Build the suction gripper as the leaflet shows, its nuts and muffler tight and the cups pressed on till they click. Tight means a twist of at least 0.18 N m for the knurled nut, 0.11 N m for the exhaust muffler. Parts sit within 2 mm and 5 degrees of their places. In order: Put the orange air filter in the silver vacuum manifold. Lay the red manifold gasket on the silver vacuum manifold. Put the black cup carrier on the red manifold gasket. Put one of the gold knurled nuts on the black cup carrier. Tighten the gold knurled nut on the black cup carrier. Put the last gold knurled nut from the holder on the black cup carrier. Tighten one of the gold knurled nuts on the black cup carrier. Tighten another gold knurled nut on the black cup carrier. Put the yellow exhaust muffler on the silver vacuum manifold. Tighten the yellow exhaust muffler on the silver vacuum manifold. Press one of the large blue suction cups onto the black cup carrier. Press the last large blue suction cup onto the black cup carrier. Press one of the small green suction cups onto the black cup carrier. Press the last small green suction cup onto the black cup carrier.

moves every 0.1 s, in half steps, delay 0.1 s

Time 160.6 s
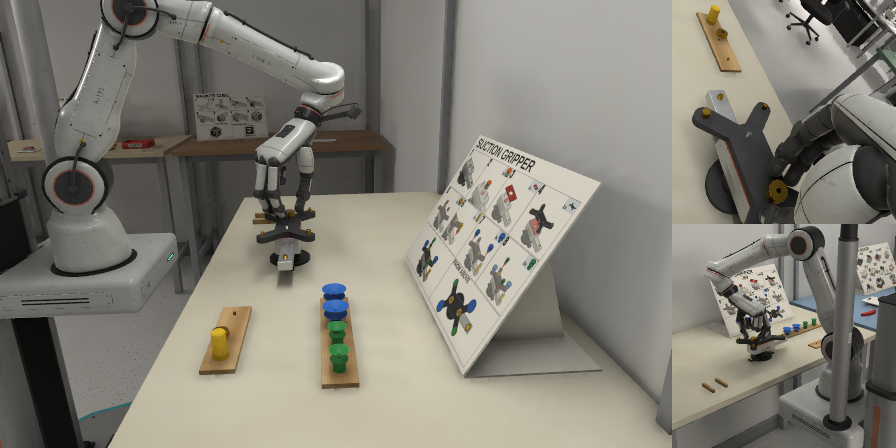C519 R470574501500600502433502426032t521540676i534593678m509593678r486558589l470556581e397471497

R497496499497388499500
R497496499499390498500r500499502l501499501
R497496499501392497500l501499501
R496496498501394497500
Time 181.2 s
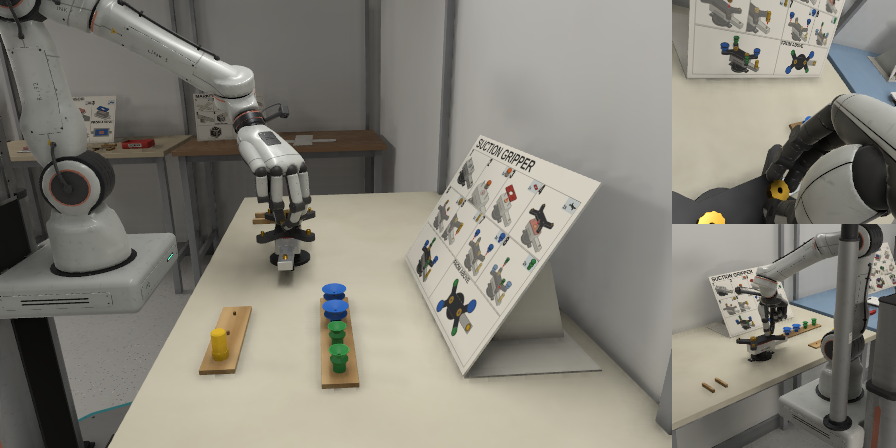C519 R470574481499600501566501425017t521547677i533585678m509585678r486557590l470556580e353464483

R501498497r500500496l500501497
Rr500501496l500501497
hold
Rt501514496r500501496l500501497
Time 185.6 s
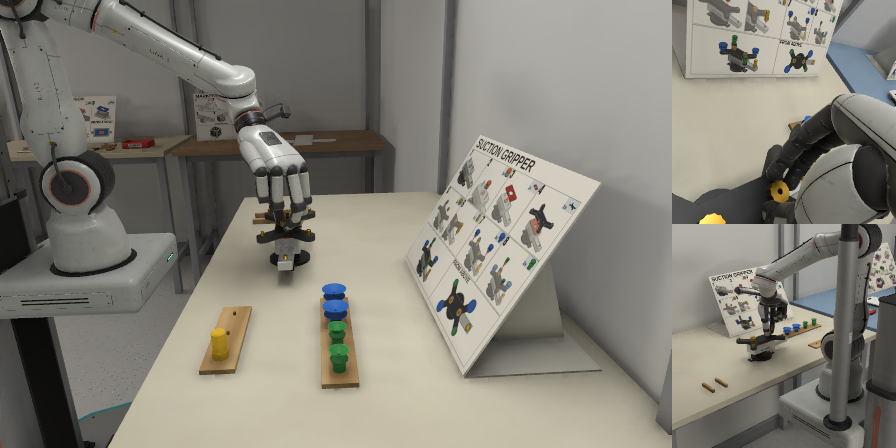C519 R471574481499600501566501425022t521545677i533588678m509589678r486557594l470555584e354464483

R502500499500594500500r500500496l501501496
R504500499500608500500t502515496i499494499r500500496l501501497
R503500498499612503500r500500496l501501497
R505500497499616503500r500501496l500501497
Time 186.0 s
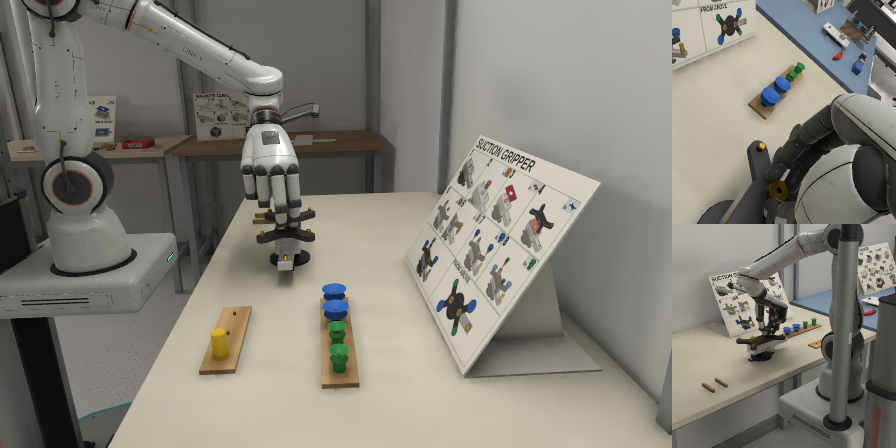C519 R470574481501600501510501401017t521547676i533585677m508585676r486557588l470557579e371464487

R505500497501616502500i499494498m500496499r500501496l500500497
R502500496501616502500t504515496r499501496l500500497
R502500496502614503500r499501496l500501497
R502500496504614502500
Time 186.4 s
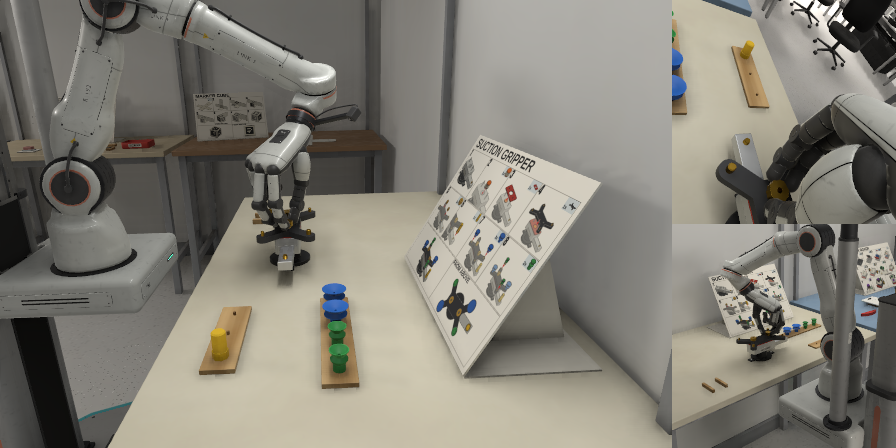C519 R471574481502600500429501429016t520548676i534585678m508585677r486558584l470557576e396470491

R501500494503614501500
R499500496503614501500m500495498r500502498l500501498
R498500497503608501500
R498500497502604499500
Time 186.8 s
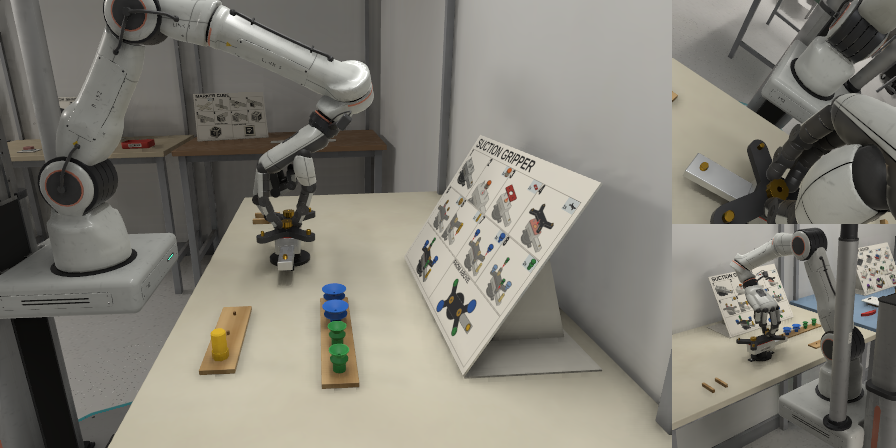C519 R471574480501600499400501508016t521549676i534586678m508586677r486559581l469559573e407475485

R498498497502576499500t502507498i499496499m500498499l500500501
R498498497503530498500t499500500i500499500m500500501r500499501
R499500498503502498500t500499500i500501500m500501500
R497500499502494499500t500498500i500502500m500502500
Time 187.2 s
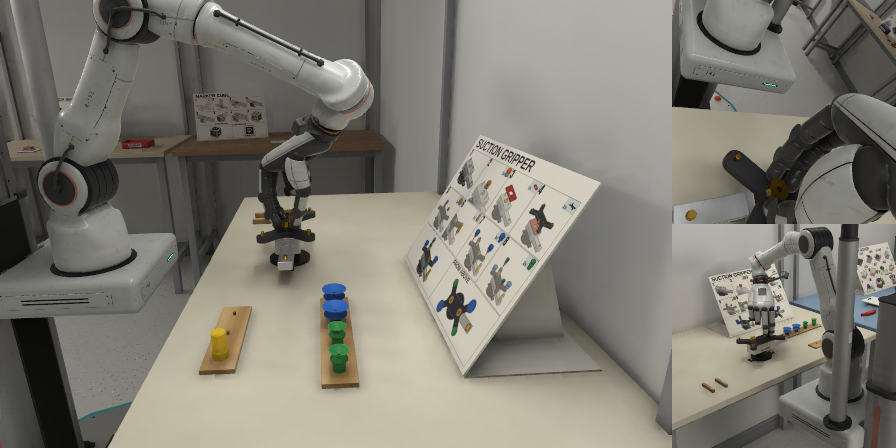C519 R470574480500600499419500558017t521548676i534587678m508586677r486560580l469559573e405474479

R497500499502494499500t500498500i500502500m500502500
Rt500498500i500503500m500503500
Rt501495500i500505500m500505500r500498503l500499502
Rt501495500i500504500r500498509l502496505
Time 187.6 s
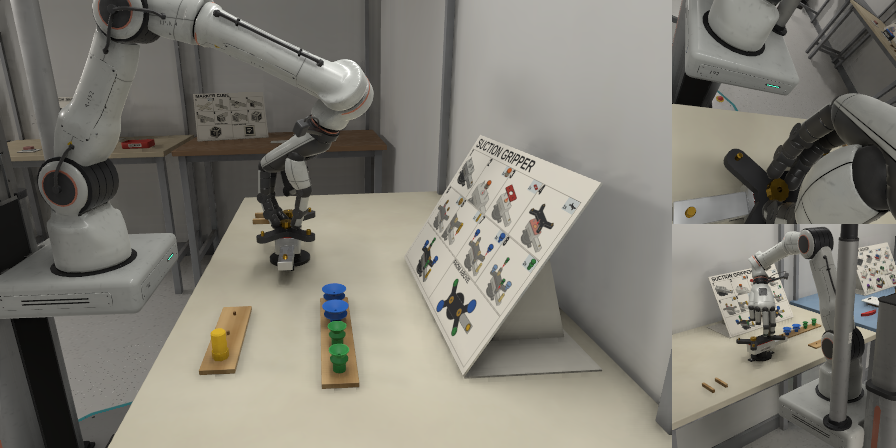C519 R470574480501600500417500555022t520545676i534589678m508588677r486559581l469559573e405474479

Rm500503501l501498504
Rr500500505l502497505
Rr500500503l501498504
Rm501500500r500500503l501498504
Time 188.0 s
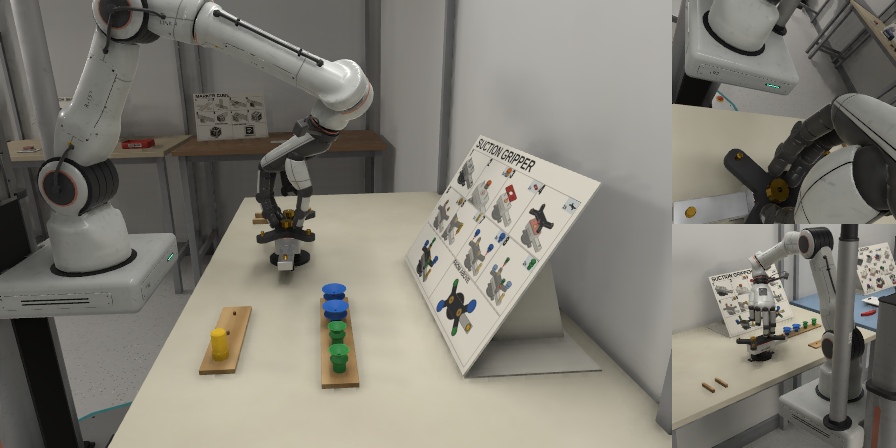C519 R470574480501600500417500555031t521541676i534593678m508593678r486557589l470556578e405474479

R497498499
Rr500500503l500500502
Rl500501502
hold
R497498499500494500500l500501502
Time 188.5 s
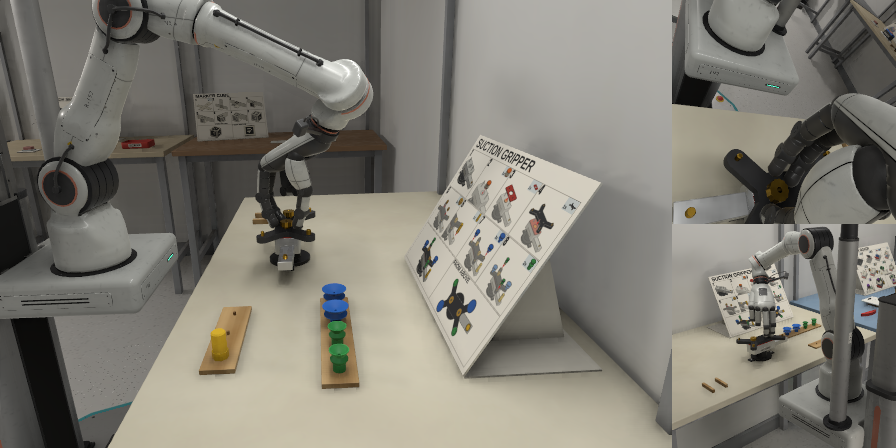C519 R470574480501600500417500555031t521541676i534593678m509593678r486557594l470555583e405474479

R498498501499460498500
R498500501499422498500
R499500503500402500500
R499500503498394501500
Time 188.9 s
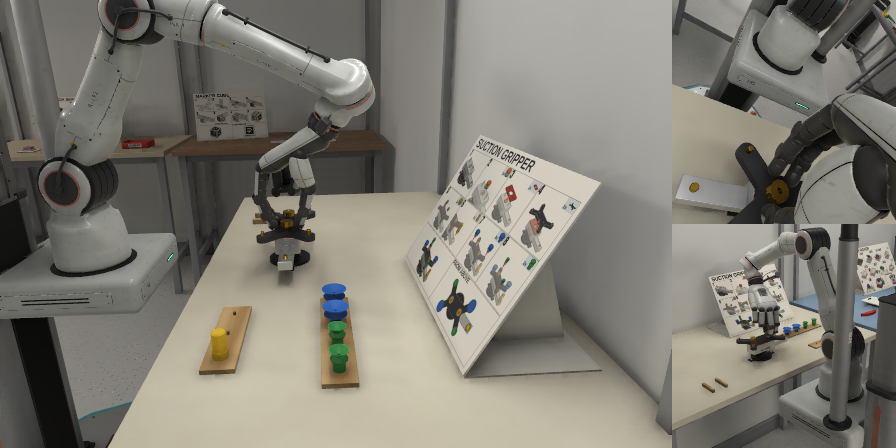C519 R470574480502600501402502518031t521541676i534593678m509593678r486557594l470555585e406475482

R498498501496390501500
R498498501497390499500
R497498499498390501500
R497498499497390499500
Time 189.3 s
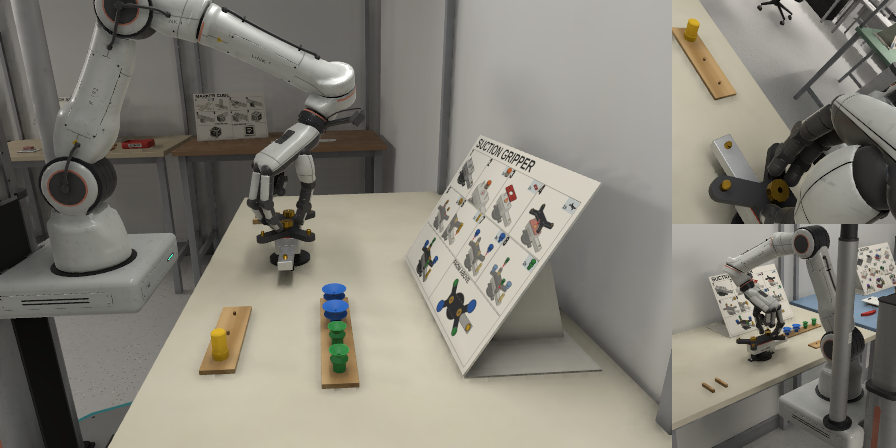C519 R471574481501600502420502440031t521541676i534593678m509593678r486557594l469555585e400472490

R497498499497390499500
R497496499497390499500
R497496499499392498500
R497498499501394497500
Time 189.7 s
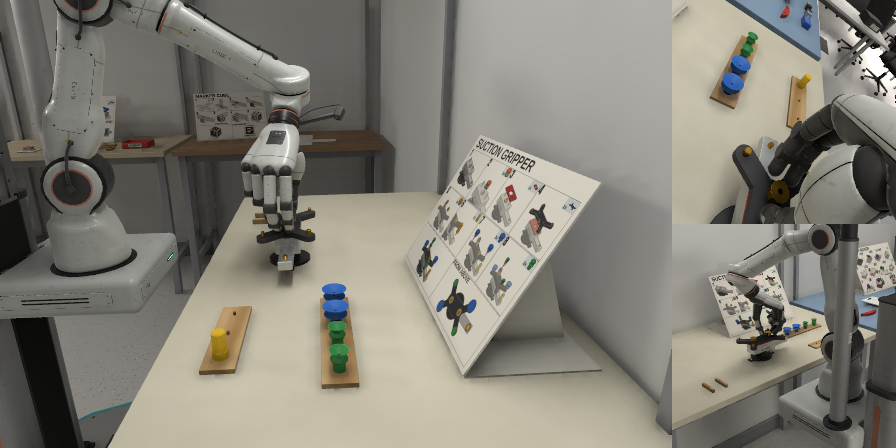C519 R471574481499600502491501400031t521541676i534593678m509593678r486557594l470555585e381466490

R497498499501394497500
R497498499501406497500t500501500i500497500m500497500
R497498499499440496500t500507500i500492500m500492500
R497498499499478496500t500511500i500488500m500489500
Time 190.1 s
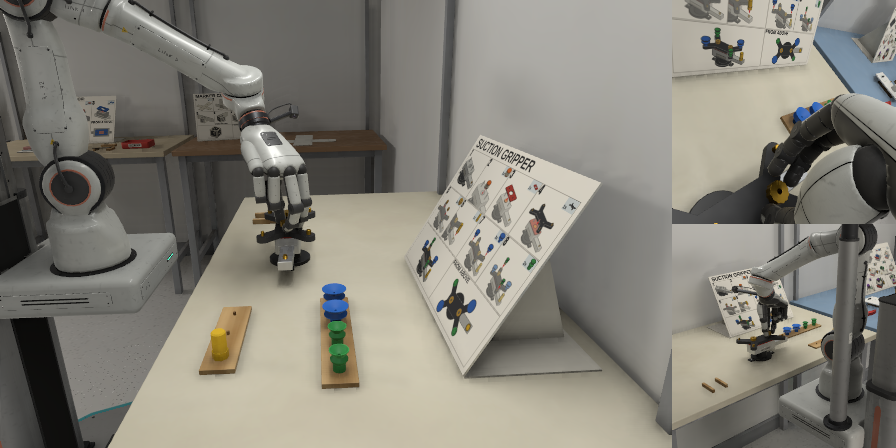C519 R470574481498600501561502420029t521541676i534592678m509591678r486557594l470555585e358464484

R500498500501492497500i500495500m500495500
R500498500499502498500t500499500
R500500500500540500500t501505498i499497498m499497498r500500499l501500499
R502500499500580500500t501510496i498493498m499494497r500500496l501500496
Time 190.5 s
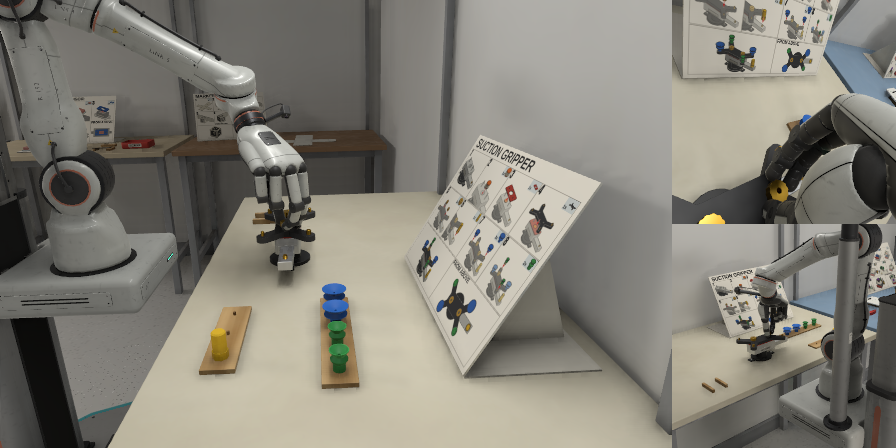C519 R470574481499600501555501417019t521545677i534586678m509586678r486557594l470555585e357464484

R503500501500602500500t502516495i498492497m499492496
R503500501501610502500m500493497r500500496l501501496
R502500499499614503500i499493498r500500496l501501496
R502500499499614503500r500500496
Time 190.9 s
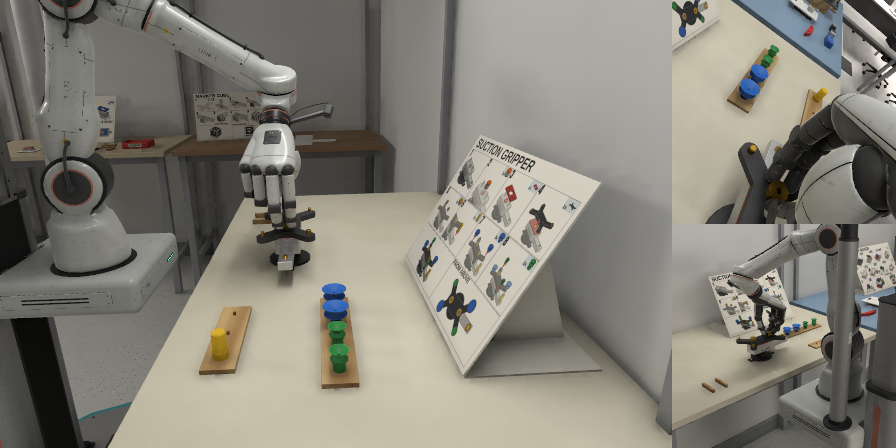C519 R470574481501600501488501401016t520547676i534584678m509584677r486557589l470556580e375465488

R502502499501614502500r499501496l500501497
R502500499502614503500r499501496l500501497
R501500497504616502500
R501502497503614501500r500501496l500501497
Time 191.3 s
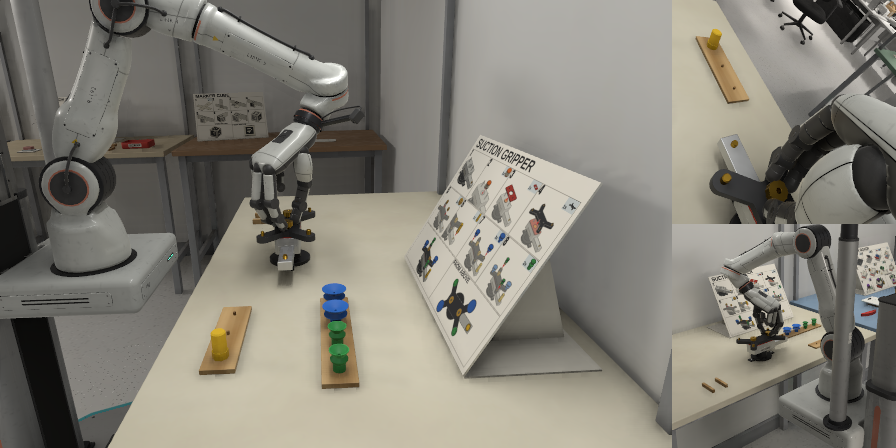C519 R470574481501600500416501446016t521547676i534584678m509585677r486557584l470557576e398471491

R501500497503612501500
R499500496503612501500l500501497
R499500496503608501500r500502498l500501498
R498500497503596498500t502511497i499494498m500495498
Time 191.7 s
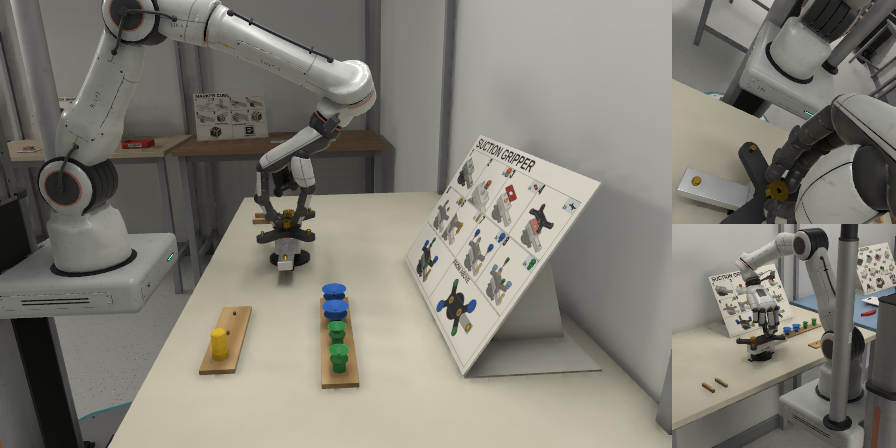C519 R470574480500600499404501528016t521547676i534584678m509584677r486558581l469559573e407475484

R498500497503554498500t501504499i500498499m500498499r500500501l500500501
R499498498503512498500t500499500i500501500m500501500
R499500498503496498500t500499500i500502500m500501500
R499500498501486497500t500498500i500502500m500502500
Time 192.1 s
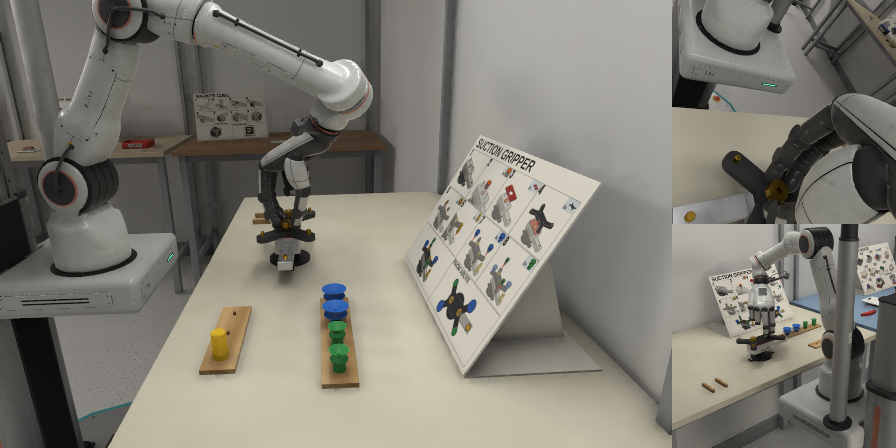C519 R470574480500600500418500557018t520546676i535585678m509586678r486558582l469559574e405474479

R497500499499454498500t500498500i500502500m500502500
R498500501500420500500t500495500i500507500m500506500r500499502l501499502
R499500503500402500500t501495500i499506500m500506500r500499503l501498505
R499498503498394501500r499501506l500500505
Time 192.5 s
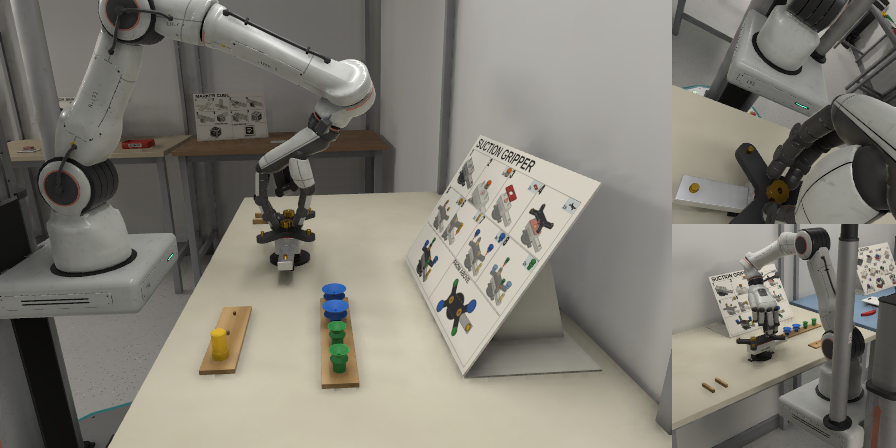C519 R470574480502600501402501518027t520542676i535590678m509590678r486558583l469558575e406475482

R498498501497392499500r499499508l501499506
R498500501497390499500t500500501r500499504l500500502
R497498499497388499500t500500501r500499505l501498504
R499498498497390499500r500500503l501498504
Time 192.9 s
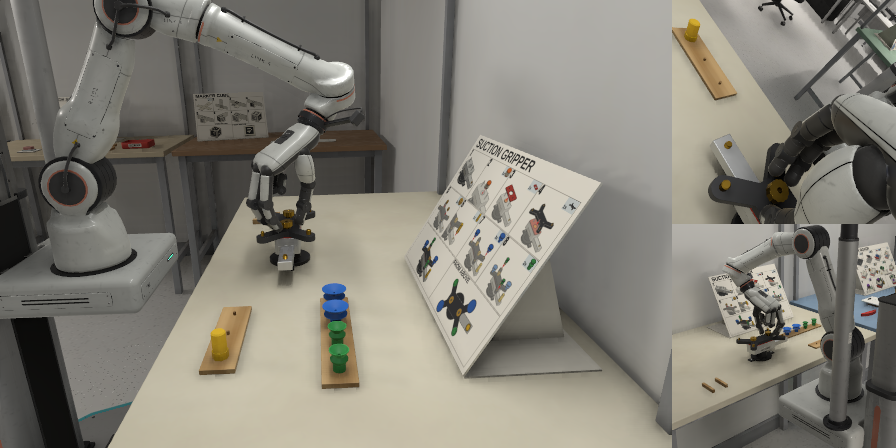C519 R470574481501600502420502440032t521540676i533593678m509593678r486557590l469557581e400472490

R497498499497390499500
R497498499497392499500
R497498499499392498500r500501501
R497498499499392498500
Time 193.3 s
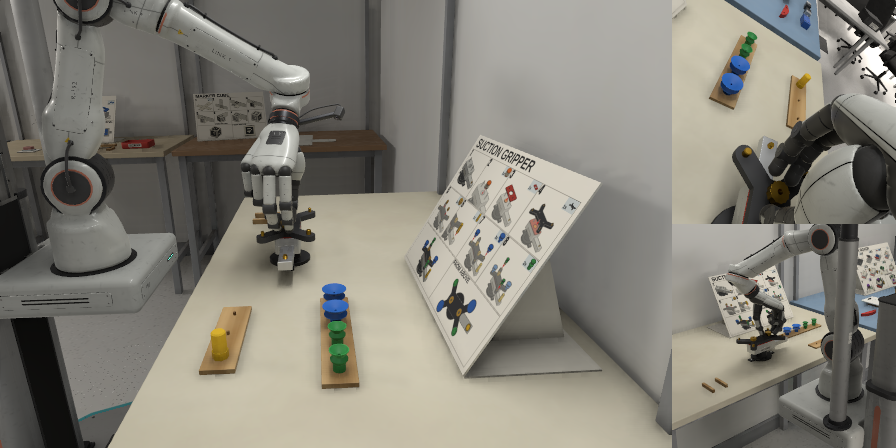C519 R471574481499600502491501400032t522540677i534593678m509593678r486556593l469555585e381466490

R496498501499394498500
R496498501501406497500t500503500i500497500m500498500
R496498501501442497500t500509500i500492500m500492500
R497498499501476497500t500511500i500488500m500488500
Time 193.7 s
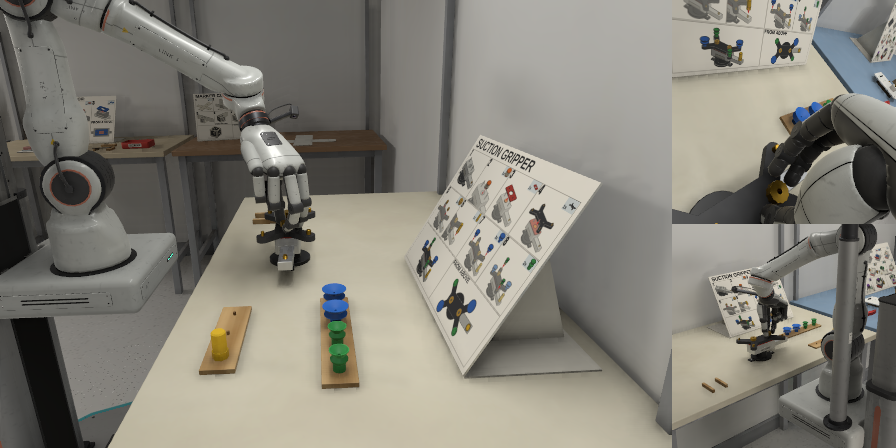C519 R470574481498600501560502420029t521541677i534592678m509592678r486557594l470555585e358464484

R500498500501492497500t500503499i500499500m500499500r500500499
R500500500501494497500t501507498i499498499m500499499r500500497l500501498
Rt501514495i499496497m499497497r500500496l501501496
Rt501516495i499493497m499494497r500500496
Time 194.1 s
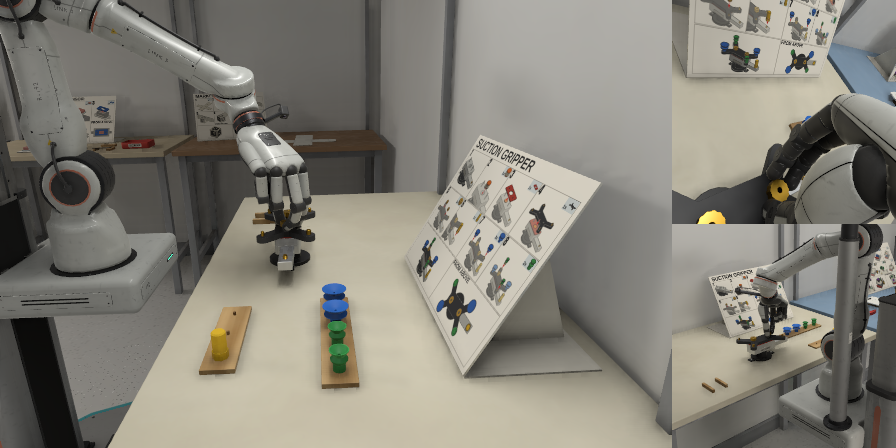C519 R470574481499600501567501425019t522547676i533587678m509587677r486557592l470556584e353464483

R501498497i499494498r500500496l501501496
Rt501514496i499493499m500494498r500500496l501501496
R501498497500508500500r500500496
R501498497500542500500r500501496l500501497
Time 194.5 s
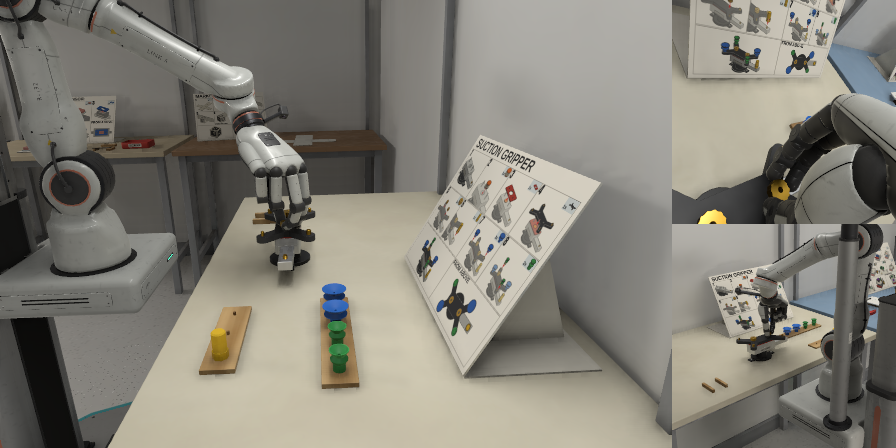C519 R470574482499600501566501425017t522548676i534586678m508586677r486557587l470557579e353464483

R501498497500580500500m500495498r500501496l500501497
R503500498499604503500
R503500498499612503500t501516495r499501496l500501497
R501500497499616503500
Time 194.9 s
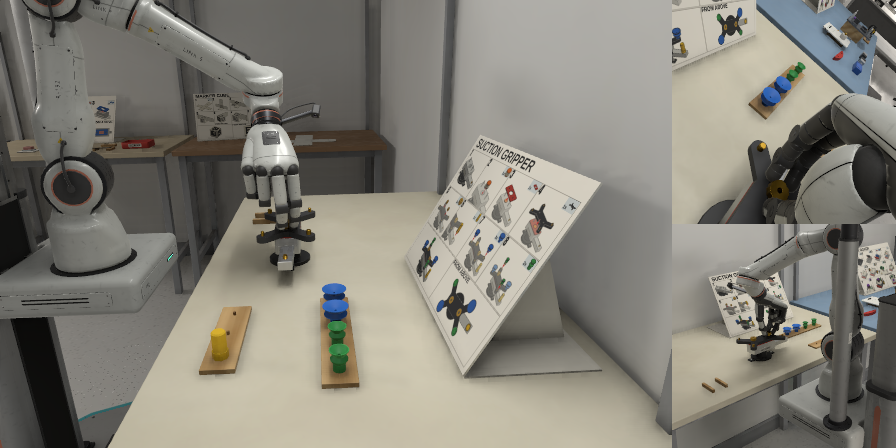C519 R471574481501600501510501401016t521548676i534585678m509586677r486558583l470558575e368464487

R501500497499616503500
R501500497502616503500r500502498l500501498
R499500496502614503500
R498500497501612502500
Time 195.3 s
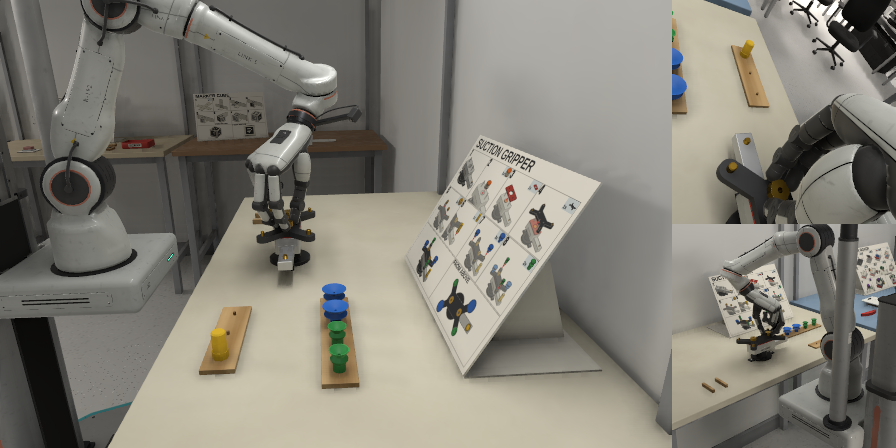C519 R471574481501600500422501437016t520548676i534585678m509586677r486560579l469560572e398471491

R499500498501614502500
R498500497503616501500
R496500498504614499500t504515495i498494497r499501500
R496498498504606499500
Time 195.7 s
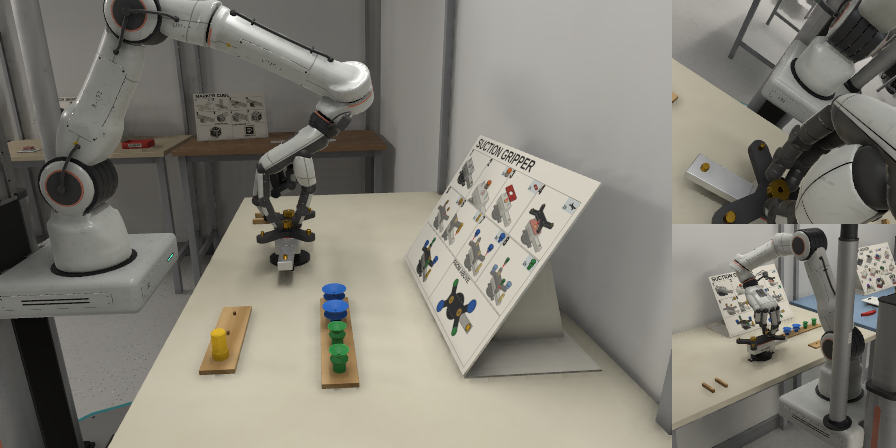C519 R471574480501600499400501508016t520549676i534585678m509586677r486560579l469560572e406475486

R497498499504594499500t503510497i499496498m500497499
R496498501503554498500t500503499i500499500m500499500r501500500
R496498501503514498500t498499501i501500501m500502501r501499500
R497498502502496499500t499498500i500501501m500502500
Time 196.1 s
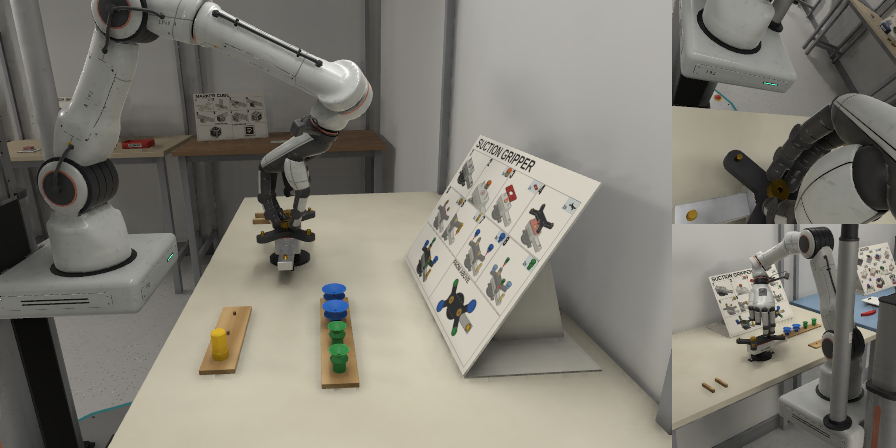C519 R470574480501600499419501558017t521548676i534586678m509586677r486561579l469560572e405474479

R498498501502486499500t499499500i500502500m500503500
R498500501502454499500t500496500i500505500m500504500r500499501l500499501
R497500499500420500500t500494500i500507500m500506500r500499502l500498503
R498500501498402501500t500494500i500505500m500504501r500499505l501497507
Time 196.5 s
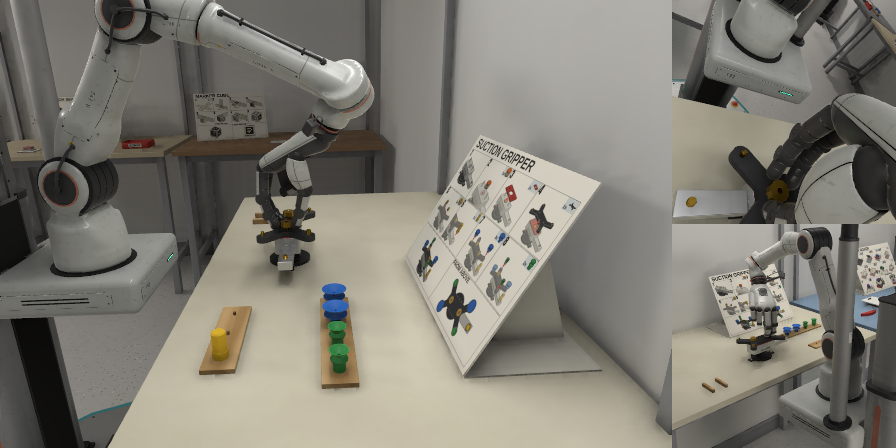C519 R470574480502600501407501537024t521544676i534589678m509590677r486560580l469559572e406475481

R501500502498394501500t501496500r500497509l502497508
R501500502497390499500l502497505
R498500501497390499500t501500500r499499508l501499506
R497500499497390499500
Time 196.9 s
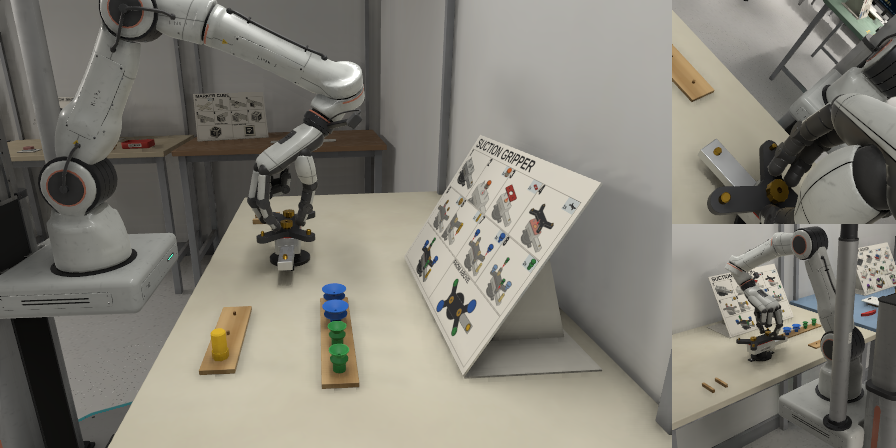C519 R471574481501600502409502458032t521540676i534593678m509593678r487556589l470555580e403473488

R499498498497388499500r499501504
R499498498497390499500
R497498499499390498500r500500501
R497498499499392498500
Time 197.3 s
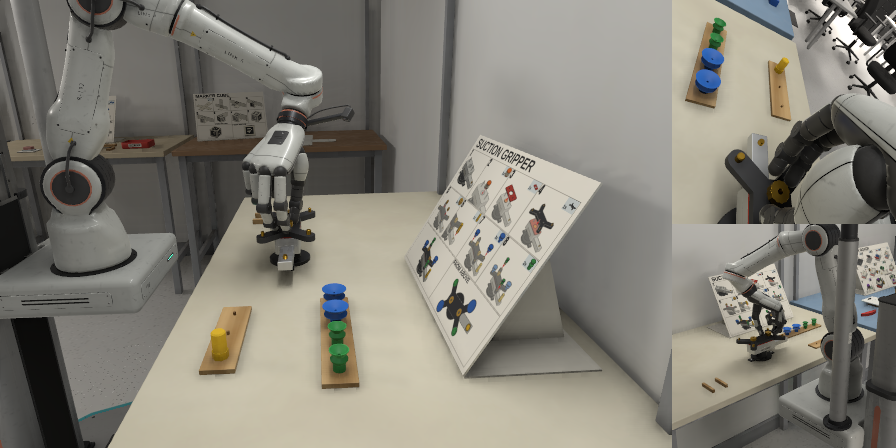C519 R471574481499600502471501404032t522540676i534593678m509593678r486557594l469555584e387467491

R496498501499390498500
R498498501501394497500
R498500501501406497500t499501500i500497500m500497500
R497498499501440497500t499507500i500492500m500491500
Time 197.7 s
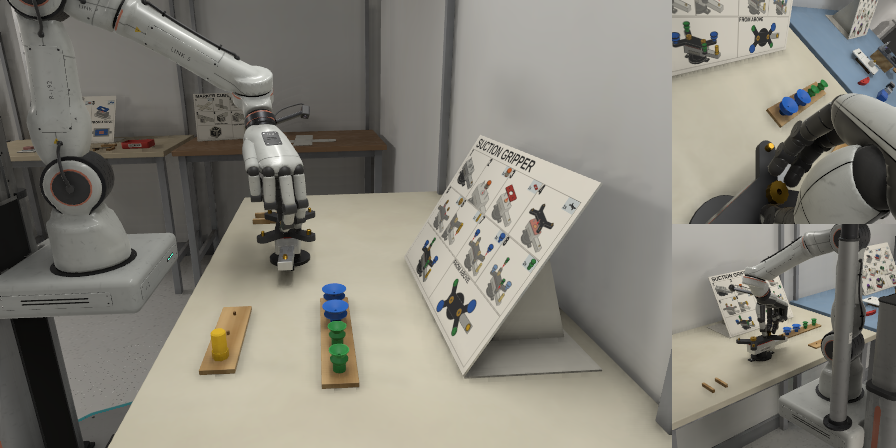C519 R470574481498600501549502413032t522540676i534594678m509593678r486557594l469555584e363464485

R497498499501476497500t500511500i500488500m500489500
R500500500501492497500i500494500m500495500
R500500500501502497500t500498500i500494499m500500499
R500500500499540498500t501504498i499498499m500496498r500500499
